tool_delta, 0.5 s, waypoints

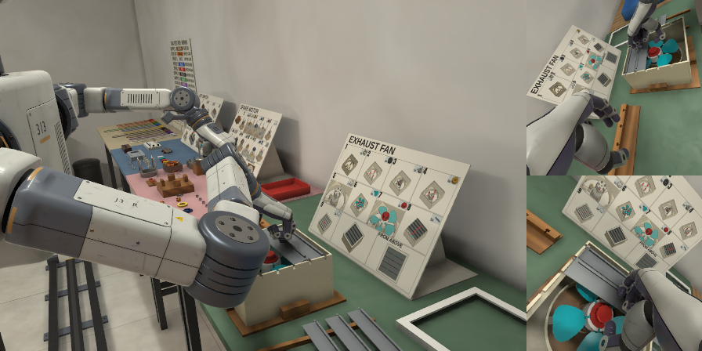R -19 436 894, -7 100 -4, 91 8 40, 24, tips 16 20 107, 16 74 107, 6 44 74, -10 40 66, -22 40 59. L -141 346 1176, 0 100 0, -87 0 50, 42, tips 15 -19 124, 23 -76 125, 6 -75 125, -10 -40 66, -21 -39 59. Base. Camera 1346, -2 29 96, 100 8 0

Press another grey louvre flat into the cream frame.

R500509505500500500501t500500500i499501501m500500500r500500500l500500500 L500500500500500500501t500500500i500499500m500500500r500500500l500500500 B500500500
